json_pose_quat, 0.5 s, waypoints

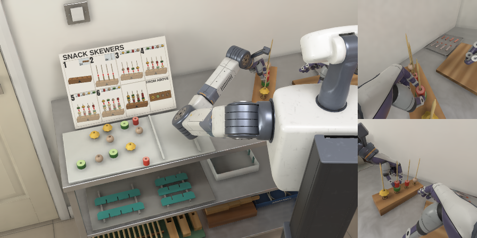R 536 -93 153, -3 48 -88, 94 32 14, 96, tips 15 -12 123, 21 106 124, 4 106 125, -13 107 122, -28 104 102. L 610 66 110, -9 -50 -86, -98 19 -1, 10, tips 15 -29 125, 15 -62 126, 7 -45 64, -10 -42 58, -22 -41 52. Base. Camera -840 372 1261, 72 3 -69, 2 -100 -1
{"right": {"position": [0.536, -0.093, 0.153], "rotation": [0.156, -0.549, -0.798, -0.195], "gripper": 0.096, "thumb": [0.015, -0.012, 0.123], "index": [0.021, 0.106, 0.124], "middle": [0.004, 0.106, 0.125], "ring": [-0.013, 0.107, 0.122], "little": [-0.028, 0.104, 0.102]}, "left": {"position": [0.610, 0.066, 0.110], "rotation": [0.199, 0.614, -0.745, 0.169], "gripper": 0.010, "thumb": [0.015, -0.029, 0.125], "index": [0.015, -0.062, 0.126], "middle": [0.007, -0.045, 0.064], "ring": [-0.010, -0.042, 0.058], "little": [-0.022, -0.041, 0.052]}, "base": [0.000, 0.000, 0.000]}

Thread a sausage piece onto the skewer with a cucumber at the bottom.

{"left": {"position": [0.609, 0.067, 0.109], "gripper": 0.007, "thumb": [0.014, -0.029, 0.125], "index": [0.015, -0.061, 0.126], "ring": [-0.011, -0.042, 0.057], "little": [-0.021, -0.041, 0.052]}}
